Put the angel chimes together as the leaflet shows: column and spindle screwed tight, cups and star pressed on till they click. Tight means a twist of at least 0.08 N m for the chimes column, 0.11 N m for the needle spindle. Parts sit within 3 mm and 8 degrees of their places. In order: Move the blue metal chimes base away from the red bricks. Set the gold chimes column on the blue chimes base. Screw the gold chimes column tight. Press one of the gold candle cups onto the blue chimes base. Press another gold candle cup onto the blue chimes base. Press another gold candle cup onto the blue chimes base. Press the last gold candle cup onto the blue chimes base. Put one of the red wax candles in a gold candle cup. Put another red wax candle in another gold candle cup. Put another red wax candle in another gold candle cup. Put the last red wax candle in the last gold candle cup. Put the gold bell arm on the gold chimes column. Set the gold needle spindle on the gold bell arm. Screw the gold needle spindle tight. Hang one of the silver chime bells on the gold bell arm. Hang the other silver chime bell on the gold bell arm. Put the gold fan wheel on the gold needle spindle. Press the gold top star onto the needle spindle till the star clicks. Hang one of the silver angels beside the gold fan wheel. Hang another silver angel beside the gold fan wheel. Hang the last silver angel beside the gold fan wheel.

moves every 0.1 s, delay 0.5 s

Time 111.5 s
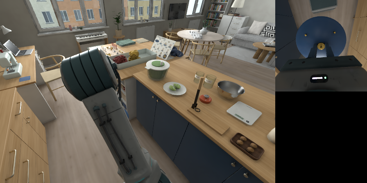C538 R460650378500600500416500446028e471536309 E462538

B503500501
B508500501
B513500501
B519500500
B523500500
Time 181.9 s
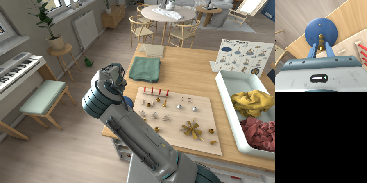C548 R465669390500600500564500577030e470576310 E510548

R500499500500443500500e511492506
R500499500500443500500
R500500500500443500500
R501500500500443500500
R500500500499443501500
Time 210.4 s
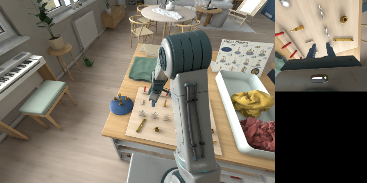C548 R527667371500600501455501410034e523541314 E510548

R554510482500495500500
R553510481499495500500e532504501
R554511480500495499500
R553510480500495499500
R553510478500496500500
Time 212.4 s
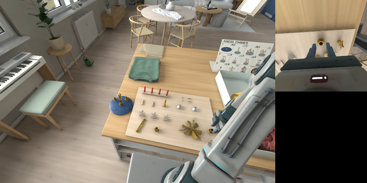C548 R615685336500600500481500402034e585549307 E510548

R500502500
R501506499500499499500
R501512499
R500516500
R500514500
R500509500
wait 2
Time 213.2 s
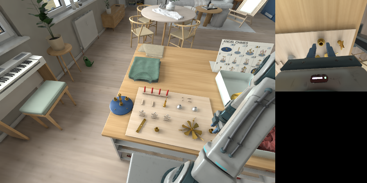C548 R616686336500600500482500402034e585550308 E510548

hold
R500500500500500500466
hold
hold
hold
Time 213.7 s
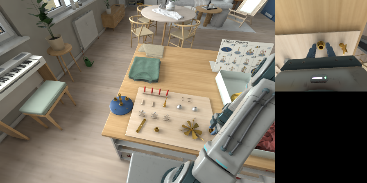C548 R616692336500600500482500402034e587553310 E510548

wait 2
R500493500
R500485500
R500473499
R499464500
R497460502
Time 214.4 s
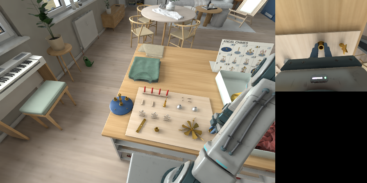C548 R616692336500600500482500402019e587553310 E510548

R491463504500498501500
R480473510500495501500
R468484517500493500500e474489502
R458494523499491500500
R452498526499490500500
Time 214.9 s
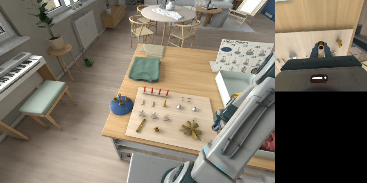C548 R615679336501600500482501402019e583547306 E510548

R450500525500490500500
R449500523500490500500
R448500522500490500500
R448500521500491500500
R448500520500491501500
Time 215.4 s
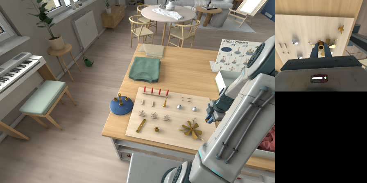C548 R601669344500600500493500400019e571539303 E510548

R447500517500491501500
R446500513501490500500
R445500509501490500500e471499505
R445499507500491500500
R445500506500491500500
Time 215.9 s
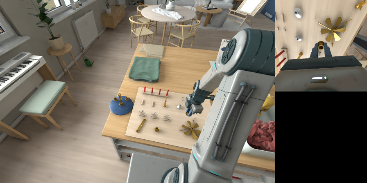C548 R574669356501600500511500401019e558538309 E510548

R445500504500490500500
R444500502500490501500
R444500501500490501500
R444500500500490500500
R444500501500490500500
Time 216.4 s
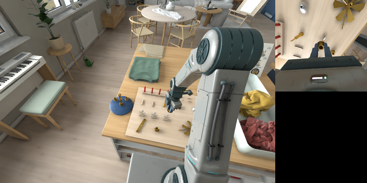C548 R545670362501600500527500404019e544538312 E510548

R444500504500489500500
R445500507500489500500e472510505
R446500510500490500500e472512506
R446500512500490501500e474514508
R446500514500490501500e475515510
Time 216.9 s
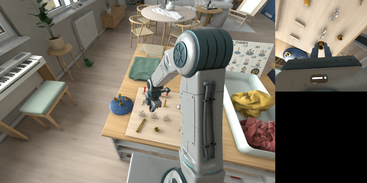C548 R516670362500600500544500410019e531539313 E510548

R446500514500490500500e475517510
R445500513500490500500
R446500513501490500500
R448502513501490501500
R457507511500492501500
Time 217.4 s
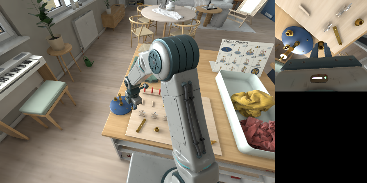C548 R487669367500600500560500420019e517544316 E510548

R468514508500494501500
R482521504
R492525501
R499522501
R501515501500500500500
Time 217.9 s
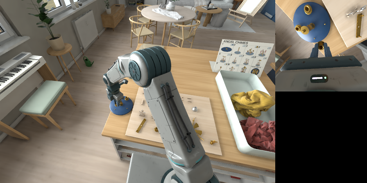C548 R459670374500600500574500433019e504554321 E510548

R501507500
hold
hold
hold
hold
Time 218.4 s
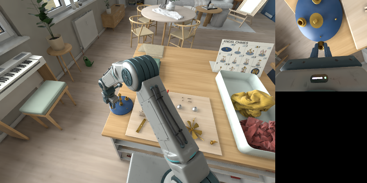C548 R453681376500600500576500435019e498564326 E510548

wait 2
R501500501
R502501503
R503501504
R504501505
R503501505
R503501505
R503502504
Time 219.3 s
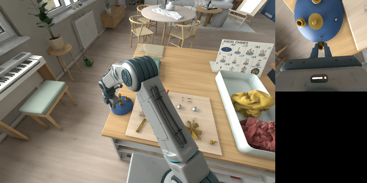C548 R453682376500600500576500435019e498565327 E510548

R502503502
R501504501
R501505500
R501506500
R501506500
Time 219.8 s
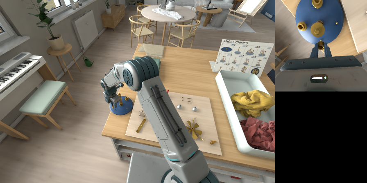C548 R455683378500600500576500435019e499566328 E510548

R500506500
R500506500
R500506500
R500505500
R500505500
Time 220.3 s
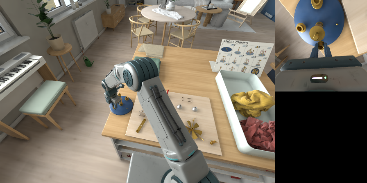C548 R455685379500600500576500435019e498568329 E510548

R500506500
R500506500
R501506500
R500505500
R501506500
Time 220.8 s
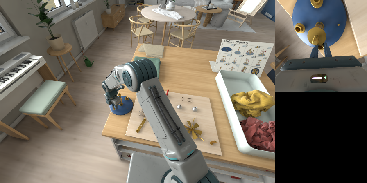C548 R455688379500600500576500435019e498570330 E510548

R501508500
R501510500
R501511500
R501510500
hold
